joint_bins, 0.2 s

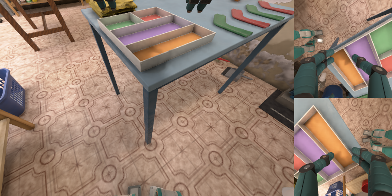R joints 107 47 -97 88 -74 73 60, 500 -105 147, 2 0 -100, -100 1 -2, 44, tips 0 -31 145, 12 30 147, -12 30 147. L joints 114 42 -106 85 -66 67 57, 504 85 150, 2 -1 -100, 100 -1 2, 44, tips 0 31 145, 12 -29 147, -12 -30 147. Torso joints 483. Base. Head 0 54. Camera 180 0 209, 58 0 -81, 0 -100 0

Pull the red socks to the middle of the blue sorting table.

128 128 128 128 128 128 129 88 128 128 128 128 128 128 128 128 128 128 129 128 129 128 128 128 89 128 128 128 128 128 128 128 128 128 128 130 101 147 128 128
